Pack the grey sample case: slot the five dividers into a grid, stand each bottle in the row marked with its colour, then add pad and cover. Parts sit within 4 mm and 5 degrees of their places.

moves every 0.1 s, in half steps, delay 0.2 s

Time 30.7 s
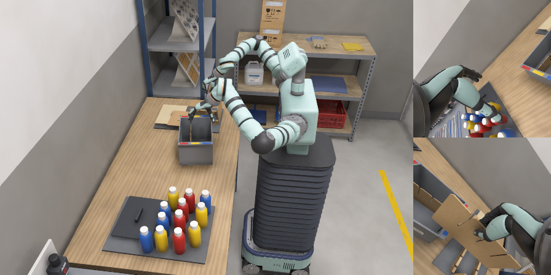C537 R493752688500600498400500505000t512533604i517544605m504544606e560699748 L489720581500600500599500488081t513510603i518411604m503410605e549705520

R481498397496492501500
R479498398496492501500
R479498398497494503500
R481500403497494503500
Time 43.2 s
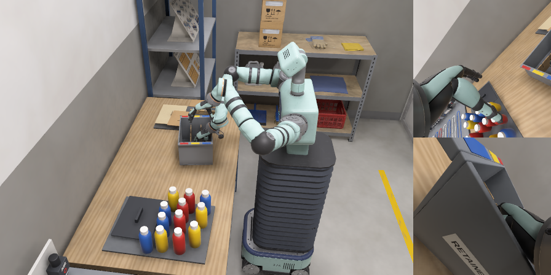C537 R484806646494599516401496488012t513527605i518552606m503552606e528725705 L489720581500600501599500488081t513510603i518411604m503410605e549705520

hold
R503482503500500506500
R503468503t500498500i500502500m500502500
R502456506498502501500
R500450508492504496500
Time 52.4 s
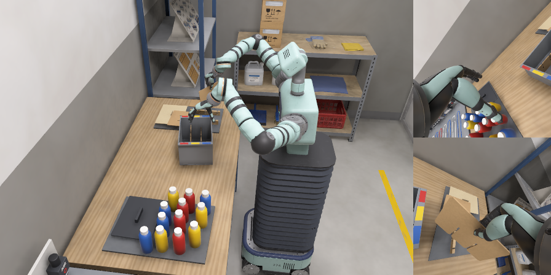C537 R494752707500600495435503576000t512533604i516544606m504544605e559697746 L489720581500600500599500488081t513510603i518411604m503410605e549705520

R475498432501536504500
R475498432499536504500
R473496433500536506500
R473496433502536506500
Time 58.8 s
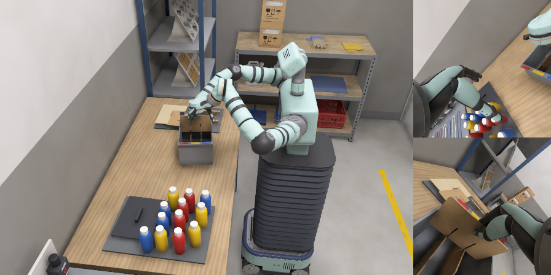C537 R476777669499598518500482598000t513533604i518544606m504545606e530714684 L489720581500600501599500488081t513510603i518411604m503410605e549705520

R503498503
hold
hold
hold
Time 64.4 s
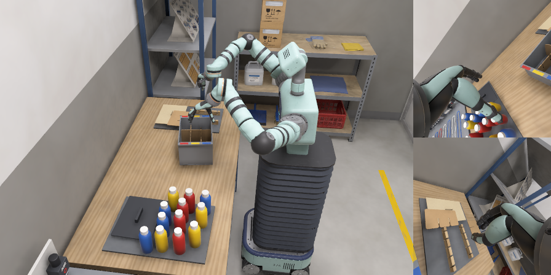C537 R484748706491599514453483587018t513524604i517555605m503555605e550689731 L489720581500600501599500488081t513510603i518411604m503410605e549705520

R504540472463508503500e495526516
R504550459451514503500e494532521
R508556445435524501500e493540525
R512556431422534499500e495548531
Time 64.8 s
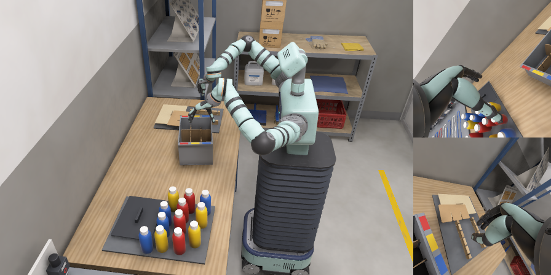C537 R484757698490599489459506591019t513524604i517555605m503555605e549694734 L489720581500600501599500488081t513510603i518411604m503410605e549705520

R514548423409546497500e502554539
R514534416398560489500e504560541
R510514417390572482500e512562545
R500490427382586471500e516566545
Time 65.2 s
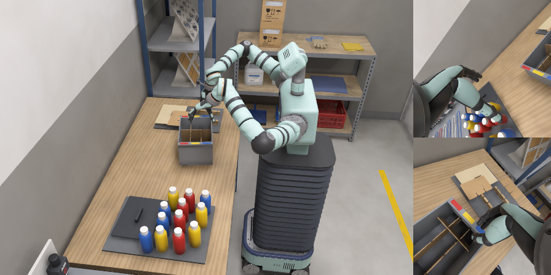C537 R486768677475567430497571570019t513523604i517555605m503555605e549705741 L489720581500600501599500488081t513510603i518411604m503410605e549705520

R489468445378598458500e522568545
R475452472374604445500e529566546
R462446505371608435500e534564544
R452446542371608427500
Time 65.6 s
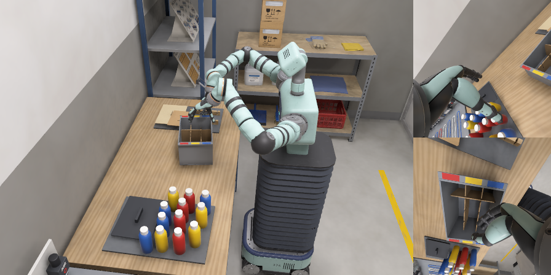C537 R482761667436519426542590486019t513523604i517555605m503555605e553718751 L489720581500600501599500488081t513510603i518411604m503410605e549705520

R447454573370604423500
R449470599372598424500
R457486618376592429500
R467504630382588436500
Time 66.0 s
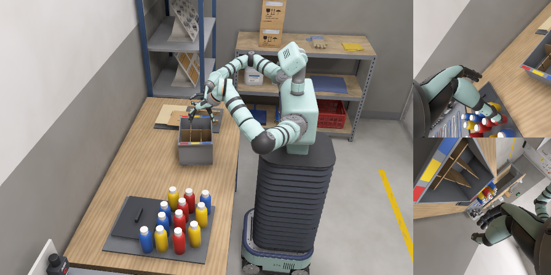C537 R468752686404525485513492401019t513523604i517555605m503555605e562729759 L489720581500600501599500488081t513510603i518411604m503410605e549705519

R479518634389582444500e545538524
R491526626400576455500
R504530614414570464500
R512534601428560470500
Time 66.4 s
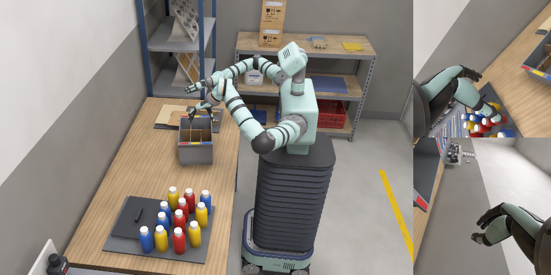C537 R464756712417556505453436439019t513523604i517555605m503555605e572737764 L489720581500600501599500488081t513510603i518411604m503410605e549705520

R515530583441550478500e524508509
R515524562455540484500e516506505
R513516542472530490500e509504503
R509508522486516494500e504506501
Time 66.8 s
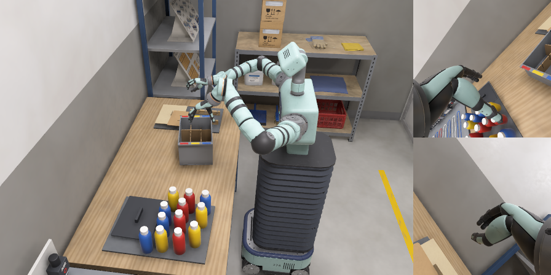C537 R468765731432573503427432497019t513523604i517555605m503555605e579739767 L489720581500600501599500488081t513510603i518411604m503410605e549705520

R504502507496506499500e500504500
Re497502499
hold
R502496499500500500500
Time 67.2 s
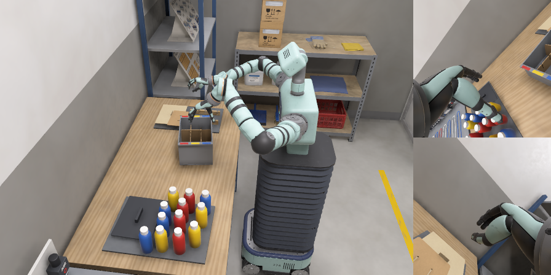C537 R468766733433574503426433504019t513523604i517555605m503555605e579740767 L489720581500600501599500488081t513510603i518411604m503410605e549705520

R504500501
R504516501
R502534499
R502546499
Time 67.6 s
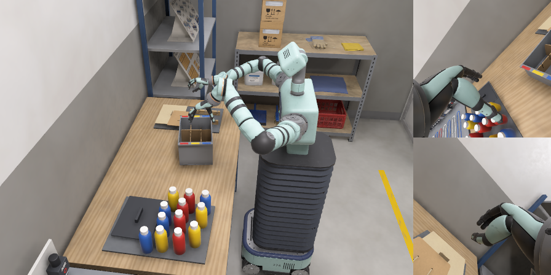C537 R468767733433574503426433504019t513523604i517555605m503555605e580741767 L489720581500600501599500488081t513510603i518411604m503410605e549705520

R502554499
R502558499
R504558499
R504558499e499540490
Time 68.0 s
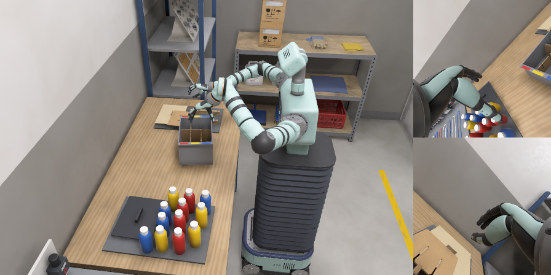C537 R468779733433574503426433504019t513523604i517555605m503555605e580750765 L489720581500600501599500488081t513510603i518411604m503410605e549705520

R502556499
R502556499
R504558499
R502558499
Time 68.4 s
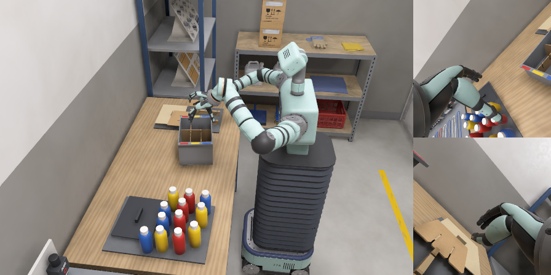C537 R468793733433574503426433504019t513523604i517555605m503555605e580759763 L489720581500600501599500488081t513510603i518411604m503410605e549705520

R502558499
R502556499e500540481
R504554499
R504548499
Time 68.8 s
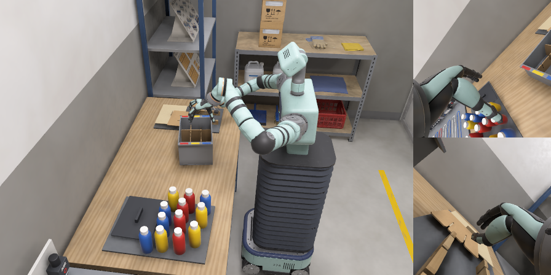C537 R468806733433574503426433504019t513523604i517555605m503555605e581769759 L489720581500600501599500488081t513510603i518411604m503410605e549705520

R502536499
R502518499
hold
hold
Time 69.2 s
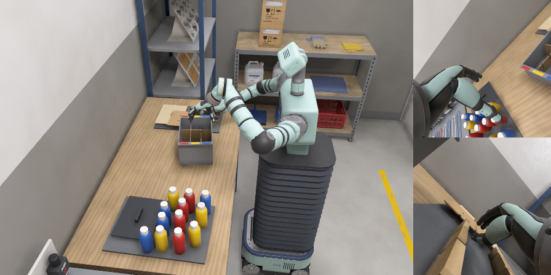C537 R468815733433574503426433504019t513523604i517555605m503555605e581775755 L489720581500600501599500488081t513510603i518411604m503410605e549705520

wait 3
R501496497
hold
R502496499
hold
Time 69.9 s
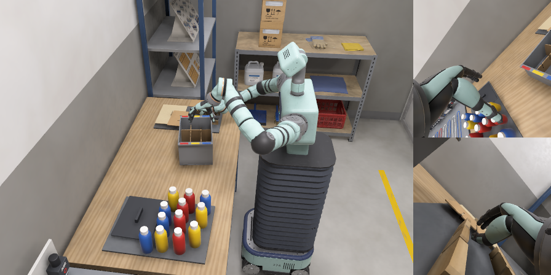C537 R468814733433574503426433504019t513523604i517555605m503555605e581775755 L489720581500600501599500488081t513510603i518411604m503410605e549705520

hold
R496502499
R489508499
R486510502
R485508500
R484504501
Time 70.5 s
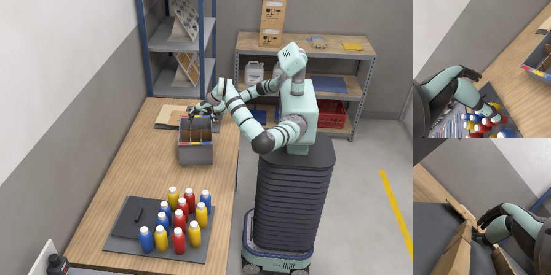C537 R467816733433574503426433504019t513523604i517555605m503555605e579777753 L489720581500600501599500488081t513510603i518411604m503410605e549705520

R482500501
R479496500
R477496501
R477496501
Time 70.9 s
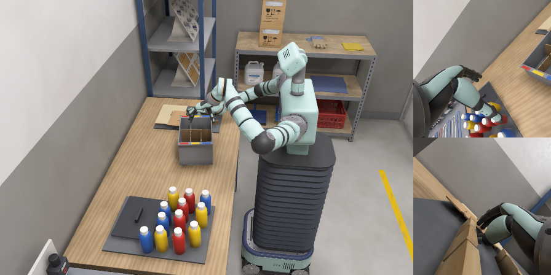C537 R462817733433574503426433504019t513523604i517555605m503555605e576778751 L489720581500600501599500488081t513510603i518411604m503410605e549705520

R477496501e475496487
R479496500e475496487
R482496501e479498488
R490496501
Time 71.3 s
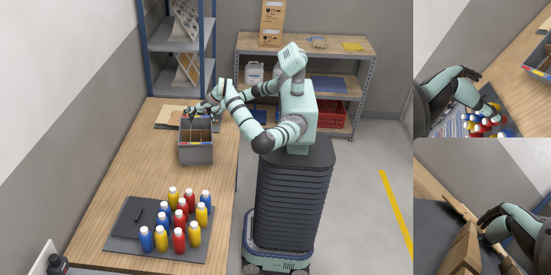C537 R457817734433574503426433504019t513523604i517555605m503555605e571778748 L489720581500600501599500488081t513510603i518411604m503410605e549705520

hold
hold
hold
hold
